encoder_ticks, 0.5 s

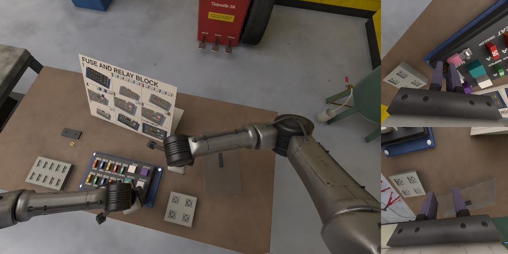R joints 50 19 -86 114 52 -95 25, 338 0 1004, 0 0 -100, 91 -41 0, 35. L joints 58 47 -117 127 39 -69 -157, 256 195 922, 0 0 -100, 95 31 0, 12. Torso joints 537. Base. Head -11 69. Camera 215 -11 1660, 36 -7 -93, -20 -98 0
2622,2264,1065,3341,2640,962,2338,35,2707,2584,722,3491,2492,1269,266,12,537,0,0,2048,1920,2830

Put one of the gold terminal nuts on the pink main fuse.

2622,2264,1065,3341,2640,962,2338,35,2699,2587,729,3489,2492,1272,285,27,537,0,0,2048,1919,2830
